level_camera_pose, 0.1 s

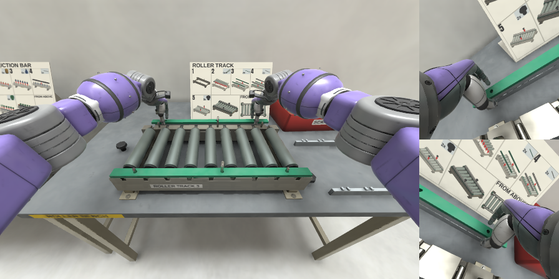R 209 338 573, 0 100 0, 0 0 100, 26, tips 15 18 125, 15 76 126, 6 44 74, -10 40 66. L -209 339 570, 0 100 0, 1 0 -100, 25, tips 15 -19 124, 15 -75 125, 6 -43 74, -10 -40 66. Base. Head 0 39. Camera 1204, 0 63 78, 100 0 0
R552585393500600500500500600026t500500500i500500500m500500500r500500500 L448585393500600500501500400025t500500500i500500500m500500500r500500500 B500500500 E500500

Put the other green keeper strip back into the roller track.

R552586393 L448586393500600500500500400025i500499500m501500500
